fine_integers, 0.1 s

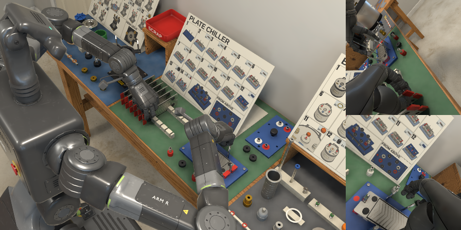R 480 -221 88, 3 4 -100, 99 10 3, 76, tips 15 1 124, 23 92 125, 7 92 125, -10 40 66, -22 39 60. L 393 56 53, 14 1 -99, -5 100 0, 2, tips 15 -38 125, 24 -55 126, 6 -55 126, -9 -40 66, -21 -39 59. Base. Camera -105 -747 1103, 41 53 -75, 79 -61 0
48016,-22128,8831,-20983,-23270,-748,7584,1480,137,12439,2345,9219,12523,667,9223,12515,-963,4006,6595,-2172,3871,5983,39345,5605,5254,-759,30013,59,210,1489,-3820,12491,2417,-5531,12596,649,-5529,12563,-949,-4014,6596,-2115,-3893,5941,0,0,0

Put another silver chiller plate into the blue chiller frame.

48057,-21306,11203,-19915,-22748,-1659,7633,1485,105,12436,2341,9240,12521,663,9244,12515,-968,4009,6595,-2113,3915,5970,39355,5608,5246,-755,30017,59,0,1490,-3990,12381,2399,-5109,12551,644,-5174,12524,-954,-4033,6542,-2092,-3893,5943,-4,-7,-3
